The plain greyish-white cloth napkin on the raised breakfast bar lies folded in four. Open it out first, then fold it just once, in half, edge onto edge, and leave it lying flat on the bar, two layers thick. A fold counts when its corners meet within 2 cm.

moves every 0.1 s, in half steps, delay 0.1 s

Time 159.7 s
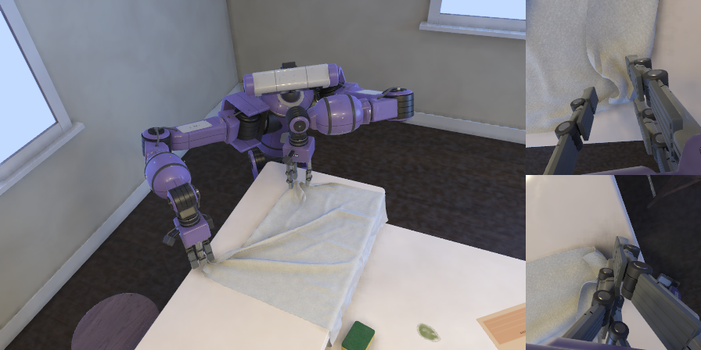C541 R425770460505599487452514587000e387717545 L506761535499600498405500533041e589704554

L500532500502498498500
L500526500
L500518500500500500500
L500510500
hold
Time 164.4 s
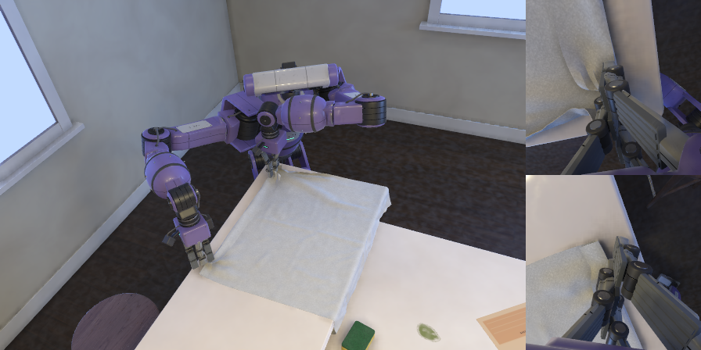C541 R425770460505599487452514587000e387717545 L483770562500600500412500547000e565702545

hold
hold
hold
hold
hold
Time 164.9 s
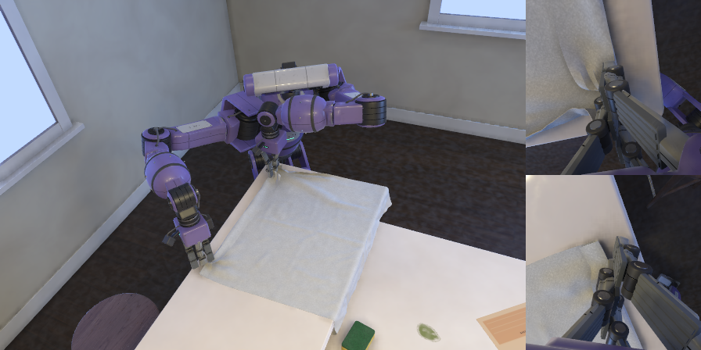C541 R425770460505599487452514587000e387717545 L483770562500600500412500547000e565702545

hold
hold
hold
hold
hold
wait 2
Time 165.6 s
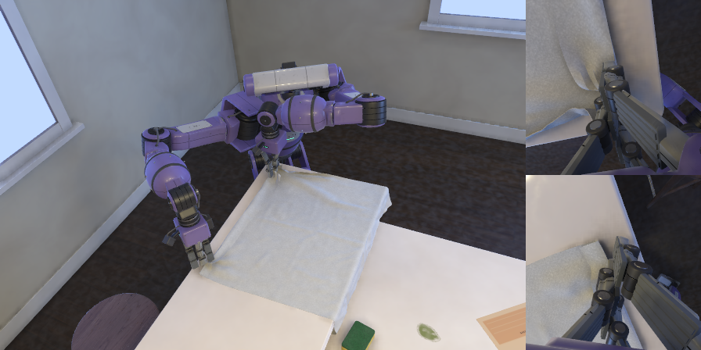C541 R425770460505599487452514587000e387717545 L483770562500600500412500547000e565702545

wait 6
R496500498500496500500 L494500500
R493502493502492500500 L488502499
R489502489504490502500 L484502499
R487504487504488502500 L480502500500502500500
R487504487502484502500 L478502500
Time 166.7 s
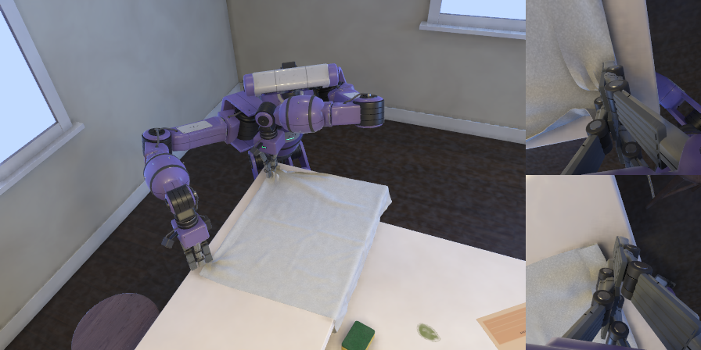C541 R423770459505599489448512585000e388717544 L481770562500600500412500547000e563702545

R483502489502484504500 L478502500
R483502487502484504500 L478502500
R485502487502486504500 L478504498
R487502489504488504500 L480504498
R489502489502490502500 L484502501
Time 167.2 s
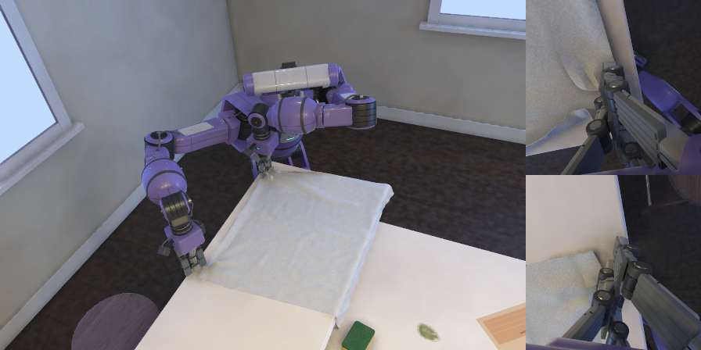C541 R419771456504600492436509576000e390718540 L475771562500600500412500548000e557702544

R495502492500492502500 L490500501
R496500496500494502500 L492500499
hold
hold
hold
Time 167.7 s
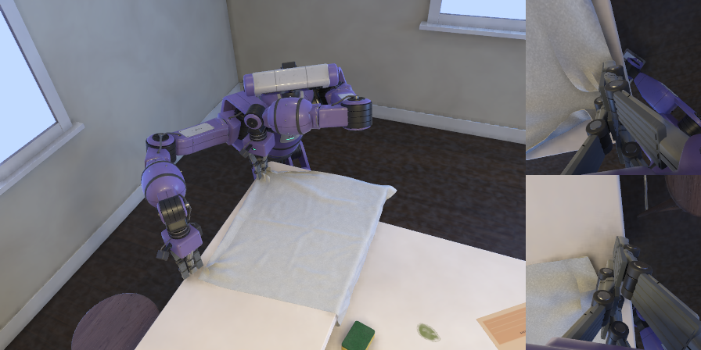C541 R417771454503600493431507572000e392718538 L472771562500600500412500548000e554702543

hold
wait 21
R499476510506492502540 L500496502500510500500
R500454520510482505540 L500492502500520500500
R514454527510472505540 L498492502500522500500
R527466534506466504540 L498492500500522500500
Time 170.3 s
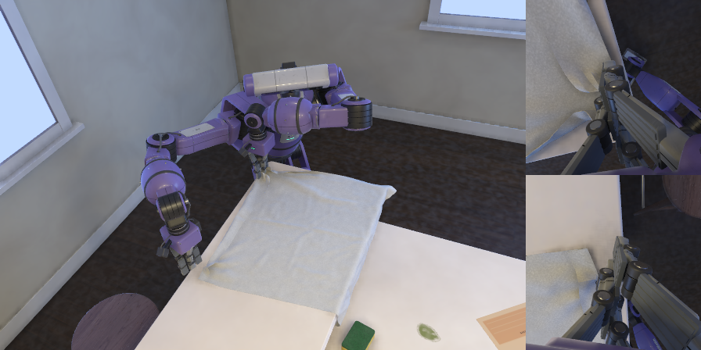C541 R417766456501600497427503568000e392718538 L472770562500600500416500554000e554702543

R537478537504462502540 L500494500500520500500
R541484539502462500540 L500494500500520500500
R545488540500460500540 L500494500500520500500
R545488540500460500534 L498494500500518500500
R545488538502462498500 L500496502500518500500
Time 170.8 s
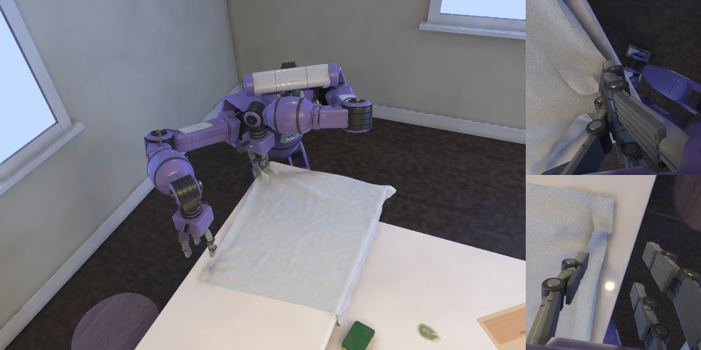C541 R427760466499600499408500538067e391716540 L472768562500600500428500570000e554704543

R543488538502462498500 L500496500500518500500
R539494539502460500500 L500496500500516500500
R537498541500460502500 L498496500500516500500
R535502541500462502500 L498496502500516500500
R533504541500462502500 L500498500500514500500e500496502
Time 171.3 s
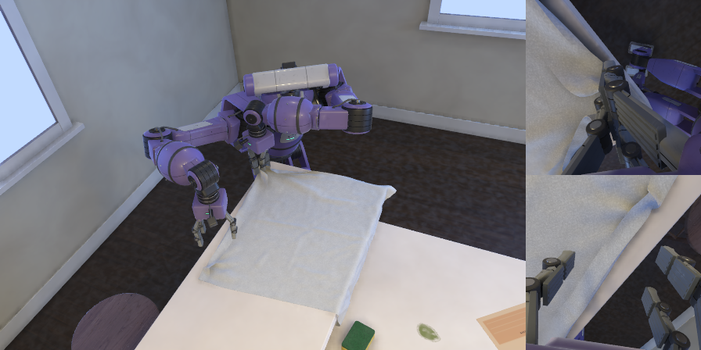C541 R439758477499600499400499501089e389715543 L472767562500600500441500580000e554705542

R531504541500462502500 L500498500500514500500
R533504541500462502500 L500496500500516500500
R533504541500462502500 L500496500500516500500
R533504543500462502500e497490508 L500498500500514500500
R533504543500460502500 L498498500500514500500
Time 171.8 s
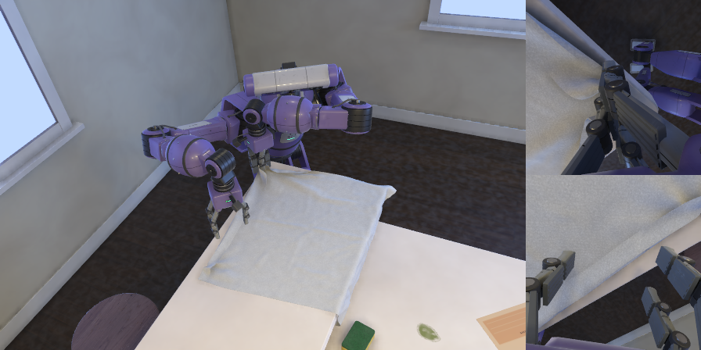C541 R448759488497600497406496465090e388715544 L472766562500600500453500588000e554705542

R533502541500460502500 L498498502500514500500
R531504541500462502500 L500498502500516500500
R531504541500462502500 L500496500500516500500
R533504541500462502500 L500496500500514500500
R533504541500462502500 L500498500500514500500
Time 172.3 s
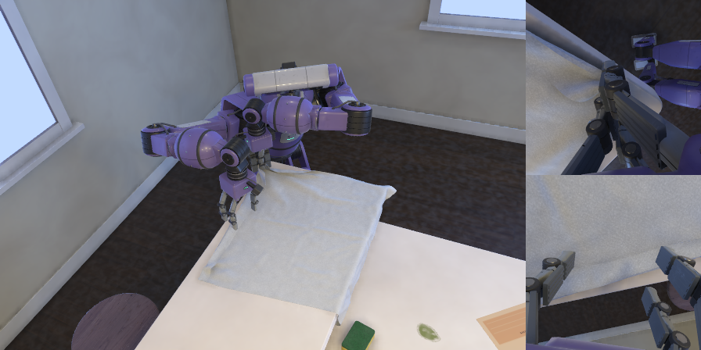C541 R457760499496600494426493434089e388713545 L471765563500600500466500594000e553706542

R533504541500462502500 L500498500500514500500
R531504539500464502500 L500498500500514500500
R524504530500472500500 L500498500500512500500
R514502521502480500500 L498498500500508500500
R507500511502490500500
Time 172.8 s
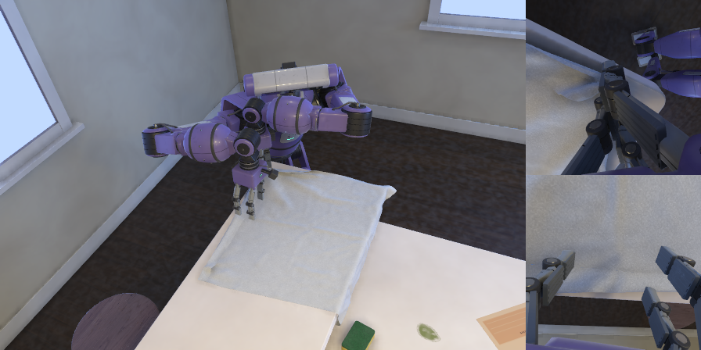C541 R465761510496600492453491412090e390713543 L472765563500600500479500598000e553708541

hold
hold
hold
hold
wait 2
R511506511500490500510
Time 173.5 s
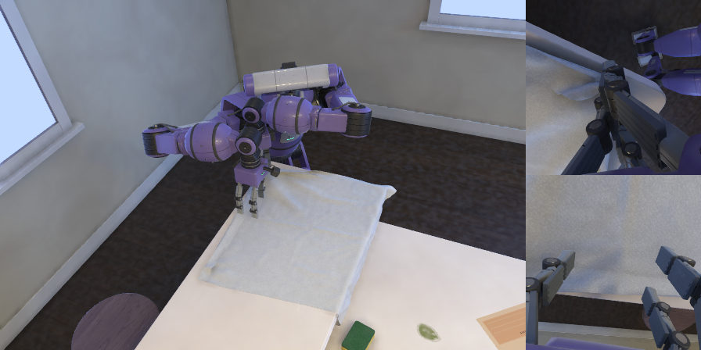C541 R466761511496600492456491411090e390713543 L471765563500600500480500598000e553707541

R522510524502480500500
R531514533504472498500
R537514535504468498500
R537516537504466498500
R537516537504466498500
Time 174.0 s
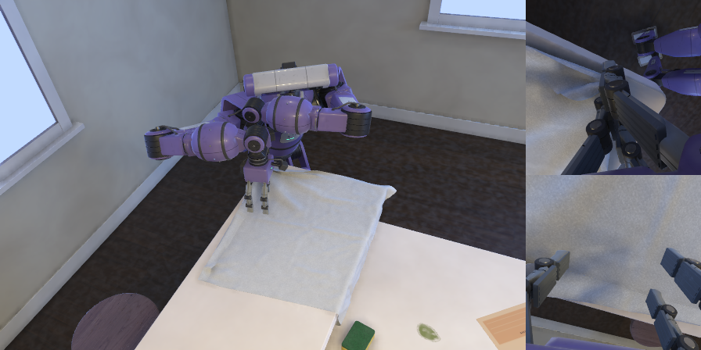C541 R473764518498600494477494403100e392713540 L471765563500600500480500598000e553707541

R533518535504468498500
R527518532504472500500e517496483
R518520528502476500500
R510520525500478500500
R502518520500482498500
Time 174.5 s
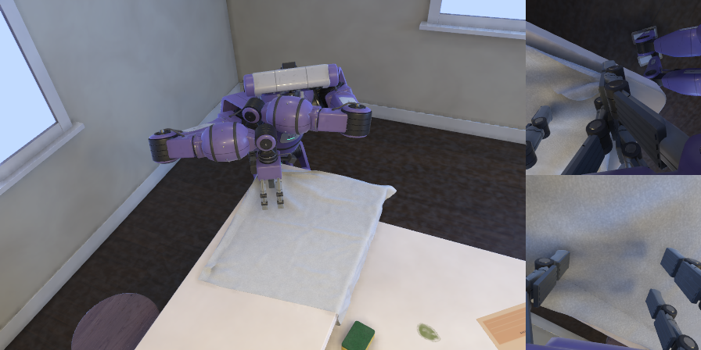C541 R481770527500600496506496400100e397713535 L471765563500600500480500598000e553708541

R497514516502486498500
R487510509
R480506500500498500500
R474502496
R472500496
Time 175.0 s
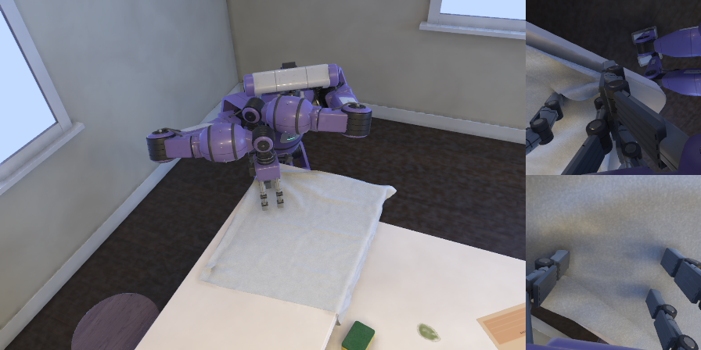C541 R477772529501600496513496401100e393714539 L471765563500600500480500598000e553708541

R470500496
R468500493
R468500493
R468500493
R468502493
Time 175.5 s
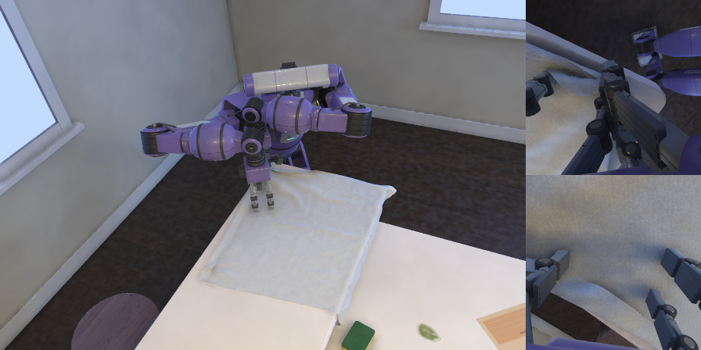C541 R470772528501600497513497401100e387714546 L471765563500600500480500598000e553708541

R468502493
R468500493
R471500492
R475500482498502500500
R480498474496504500500
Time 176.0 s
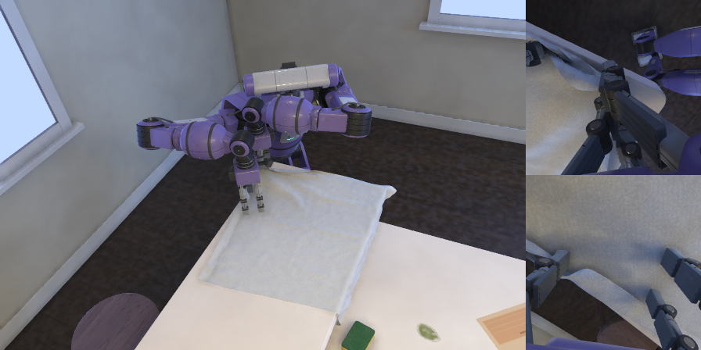C541 R461772526501600496513496401100e382713555 L471765563500600500480500598000e553708541

R482498468496504500500
R483498466496504500500
R481498460496504502500
R481498458496502502500
R481500456496502500500
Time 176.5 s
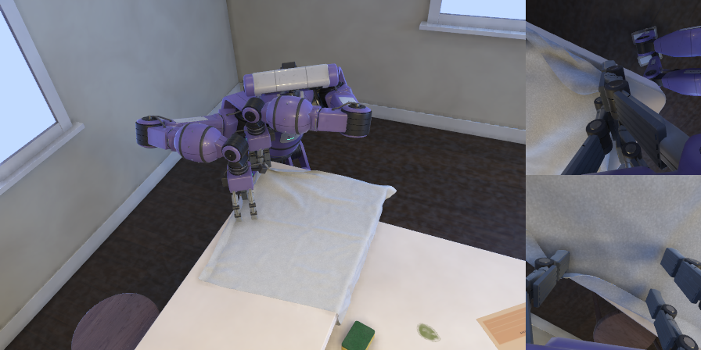C541 R456772516501600493509493401100e380713558 L471765563500600500480500598000e553708541

R480500454
R478498452498502500500
R480498452496502500500
R482500454496502500500
R481500456
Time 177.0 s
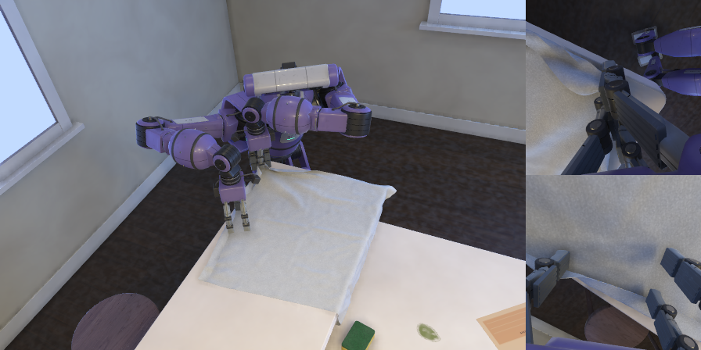C541 R450772504501600491508491401099e380714557 L471765563500600500480500598000e553707541

R485500465498502502500
R490500477
R495500490498502500500
hold
hold
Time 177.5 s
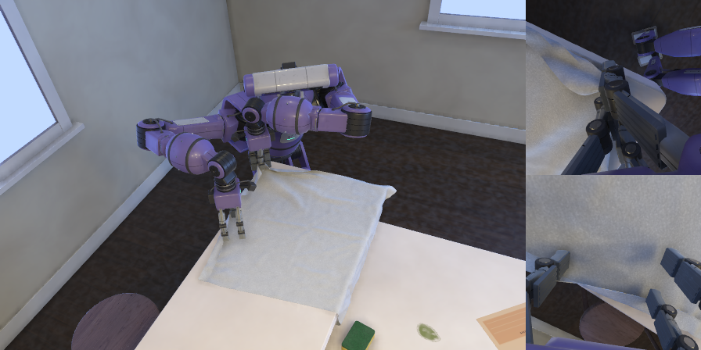C541 R447772497501599490506490401099e381714556 L471765563500600500480500598000e553707541

hold
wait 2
R500498504500490500500
R500498506500478500500
R499500508500470500500
R499500510500466500500
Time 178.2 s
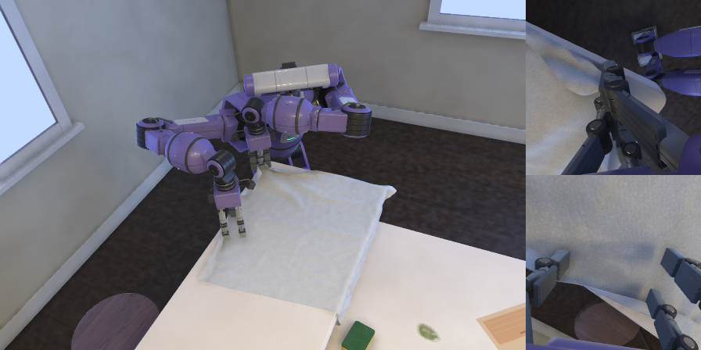C541 R447771498502599490514490402100e381714557 L471765563500600500480500598000e553708541

R497500512500464500500
R495500514498464500500
R493500513498464500500
R491498509498466500500
R488498495498474498500
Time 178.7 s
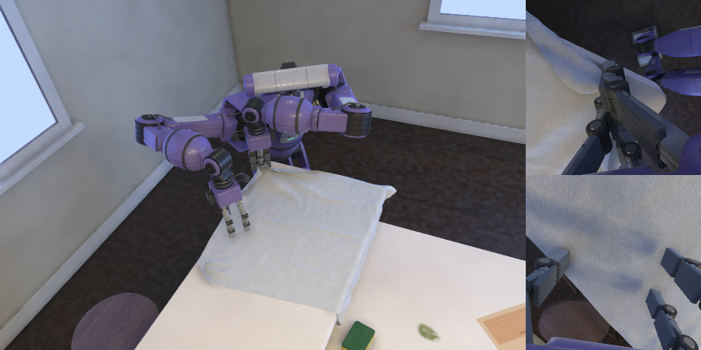C541 R446771501505599490546489412100e379713561 L471765563500600500480500598000e553708541

R487500481498482498500
R487500467498488498500
R487500459
R486498455498496500500
R486498453496496500500
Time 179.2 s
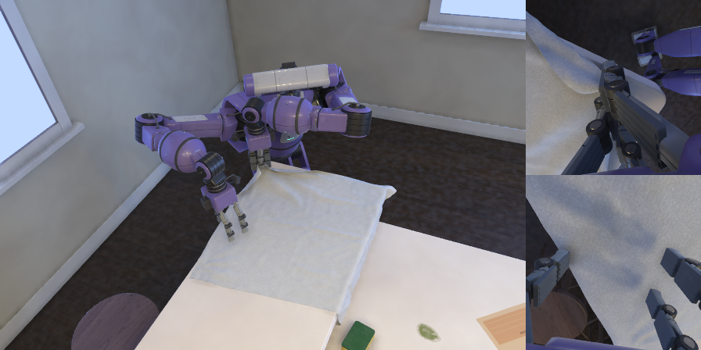C541 R442771494509599489560486421099e379713560 L471765563500600500480500598000e553708541

R486498451496498498500
R484498451
R484498451496502498500
R484498449496506498500
R484498449496508500500
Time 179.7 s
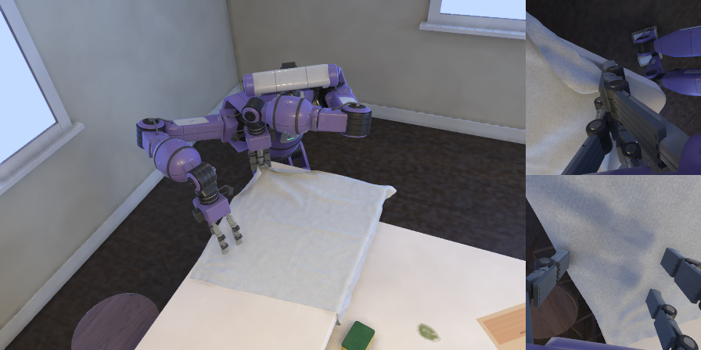C541 R439771482511599487560484422100e381715556 L471765562500600500480500598000e553707541

R484498449496506500500
R486498449496506498500
R484496449494508498500
R482498450496510500500e514500479
R480500450498510500500
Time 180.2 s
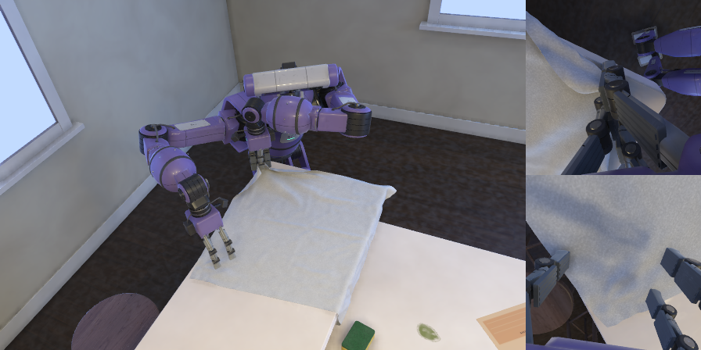C541 R434770467511598484555480419100e384717549 L471765562500600500480500598000e553707541

R482498448498510500500
R480502450498512500500
R478500450498514500500
R478500450498512502500
R480500450498510502500
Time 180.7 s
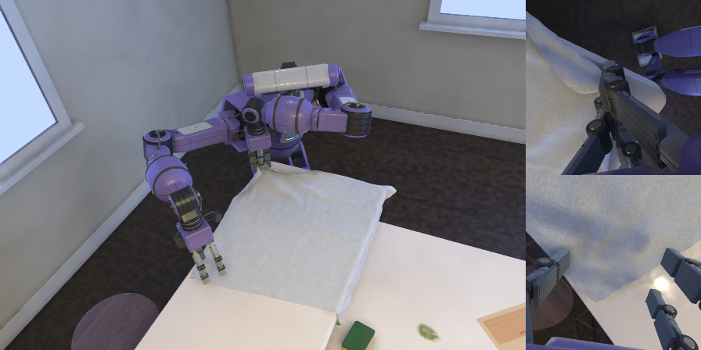C541 R428770454510598482545479413100e389718542 L471765563500600500480500598000e553707541

R480500450500510500500
R480500450500508500500
R480500452
R480496452
R479492456e534498471
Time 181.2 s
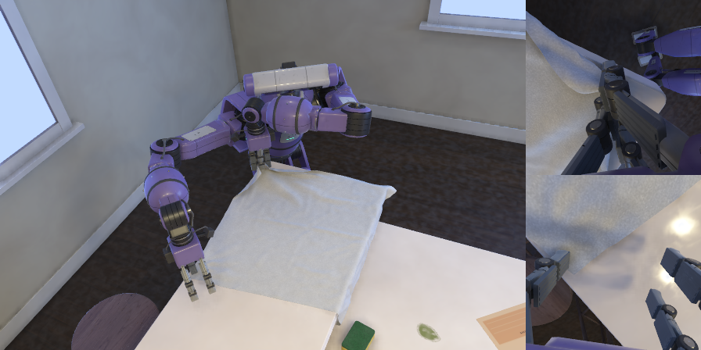C541 R422770440509598482539480410100e397721532 L471765563500600500480500598000e553707541

R484480469
R490468479
R493468489
R496476496
R498488498
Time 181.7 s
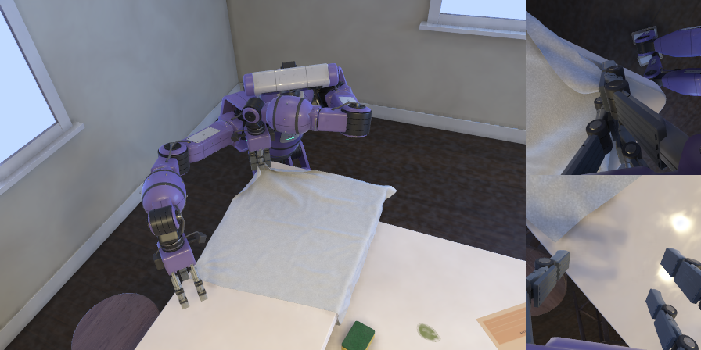C541 R419764433509598482539480410100e404720526 L471765563500600500480500598000e553707541

hold
hold
hold
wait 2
Re498514500
hold
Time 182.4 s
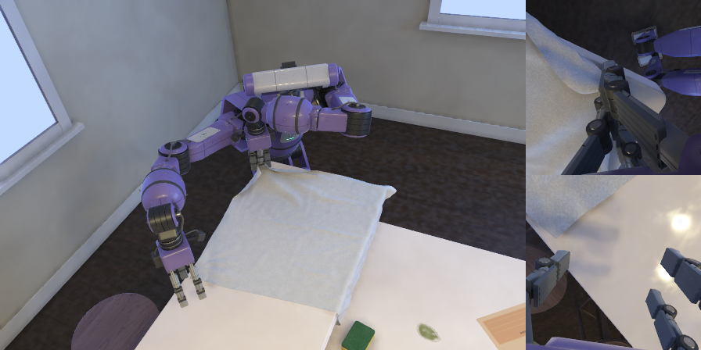C541 R418763432508598481539479410100e405719526 L471765563500600500480500598000e553707541

Re500518496 L500500500
Re500524496
R502500502502506500460
R507498507504514500460
R515500513506524500460
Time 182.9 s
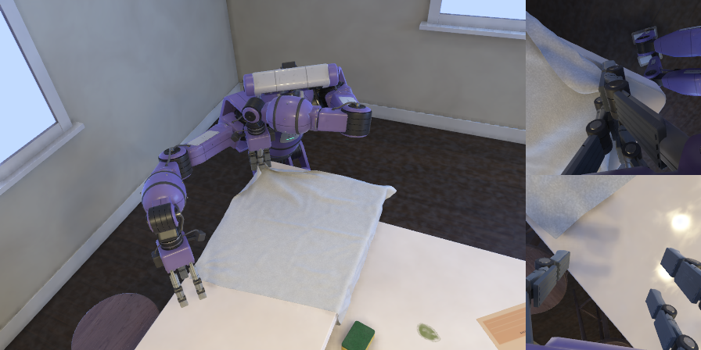C541 R419762432508598481538480410100e405724525 L471765563500600500480500598000e553707541

R521500518510530501500
R520498520512534501460
R523498518512534501460
R523498518510534501460
R522500520510536501460
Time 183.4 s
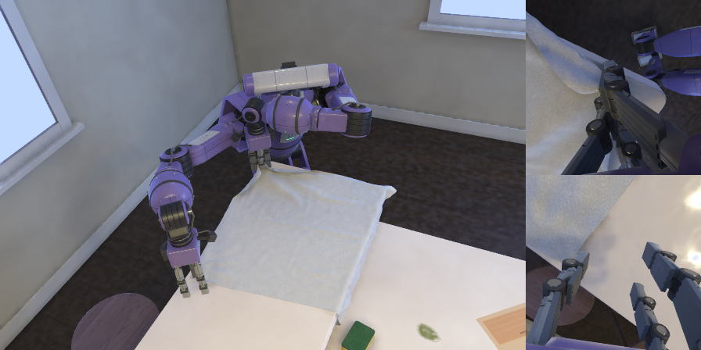C541 R424762437503599488511488401060e406723524 L471765563500600500480500598000e553707541

R520500520512536501460
R520498520512534501465e517516483
R522500520510534501500e511522489
R520506520508536499500e502506498
R516506519506536498500
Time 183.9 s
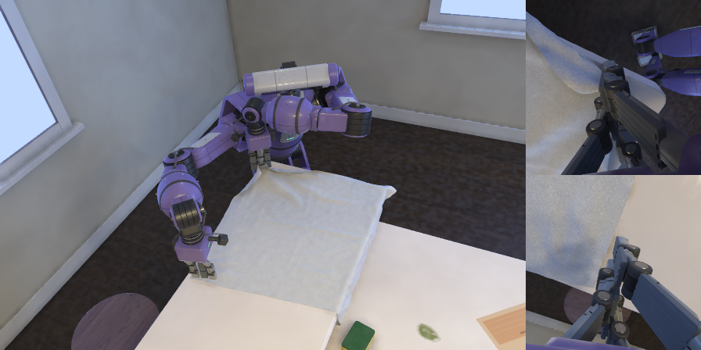C541 R430762443500600498474498403000e409725522 L471765562500600500480500598000e553707541

R514506521502536500500
R514508521500538500500
R514510521500538498500
R512512521502536498500
R512510521502536500500
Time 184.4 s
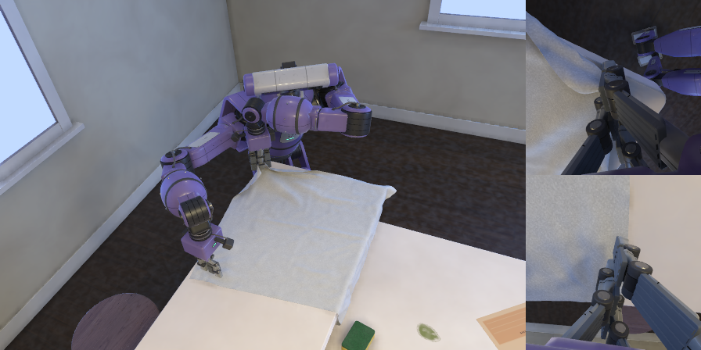C541 R434764448500600499445499417000e406726524 L471765563500600500480500598000e553707541

R514510521500538500500
R514510521500538500500
R513510519500536498500
R513512517500534498500
R509516515502530500500
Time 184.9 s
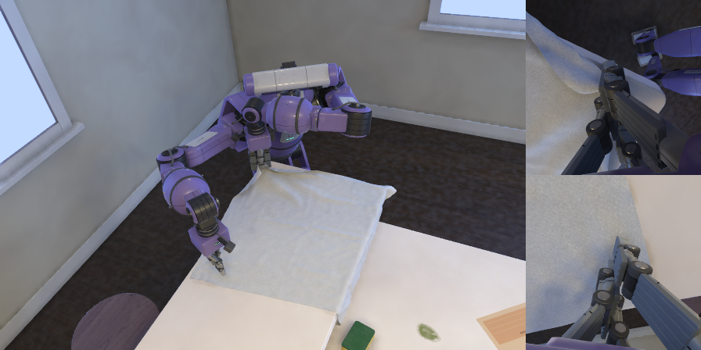C541 R438767453500600499419500441000e402726527 L471765563500600500480500598000e553707541

R505516508502526500500
R502516504500518500500
R500514502500512500500
R500510502
R502510500
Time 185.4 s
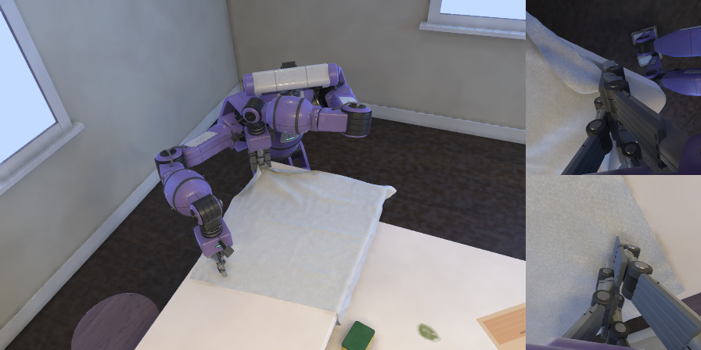C541 R439771456500600500409500459000e400727528 L471765563500600500480500598000e553707541

R500508500
R498506500
R496506502
R494506502500502500500
R490506503500504500500
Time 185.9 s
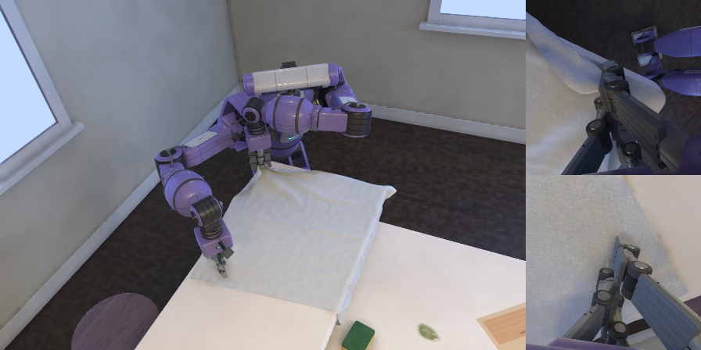C541 R439772456500600500408500460000e399728528 L471765563500600500480500598000e553707541

R484506505500504500500
R475506508500506500500
R469506510500508500500
R467506511500508500500
R469506512500508500500
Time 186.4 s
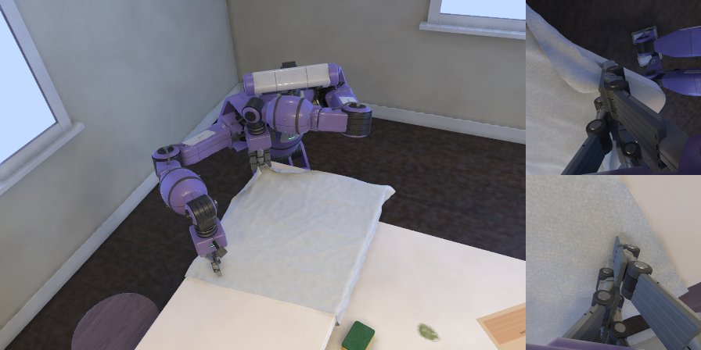C541 R434772458500600500406500465000e396727531 L471765563500600500480500598000e553707541

R469506510500506500500
R471506510500506500500
R473506508500506500500
R477506506500506500500
R484506505
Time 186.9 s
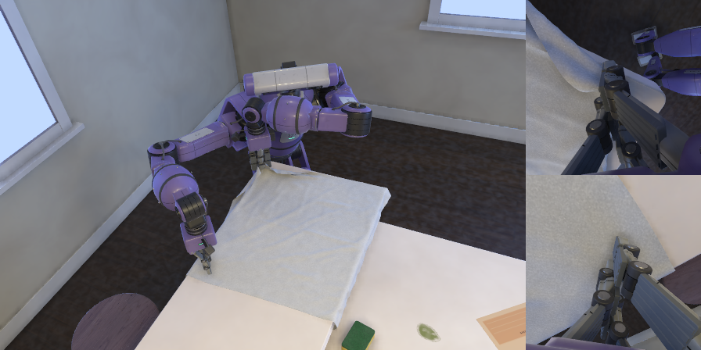C541 R427772460500600500404500471000e392725536 L471765563500600500480500598000e553707541

hold
hold
hold
hold
hold
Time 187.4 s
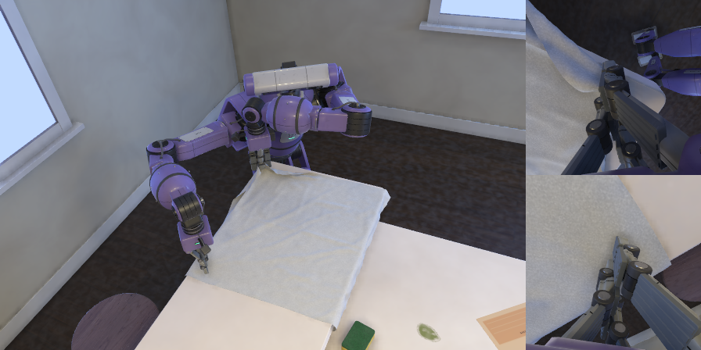C541 R425772461500600500404500472000e391725537 L471765563500600500480500598000e553707541

L500504500500494500500
L502510500500488500500
L502514498500484500500
L502514498500480500500
L504514498500480500500
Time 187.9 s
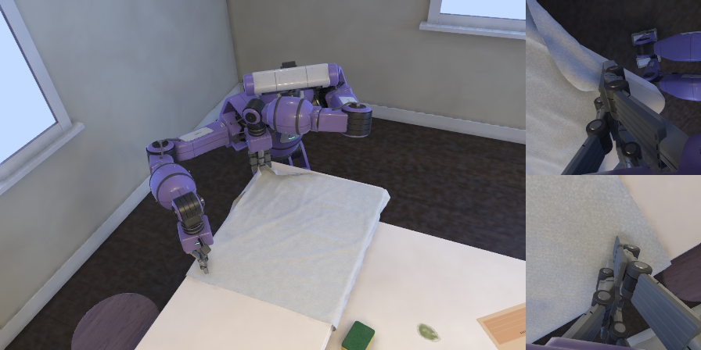C541 R425772461500600500404500472000e391725537 L472766563500600500472500596000e553708541

L504512498500480500500
L502510500500484500500
L500508500500490500500
hold
L500502498500498500500
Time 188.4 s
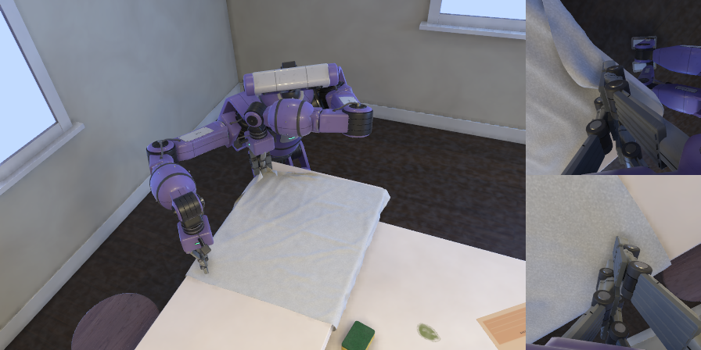C541 R425772461500600500404500472000e391725537 L472769563500600500458500591000e554708541

hold
L500500500
L500500500500500500540
L500500498500500500540
L500498498500498500540
L502496498500496500540
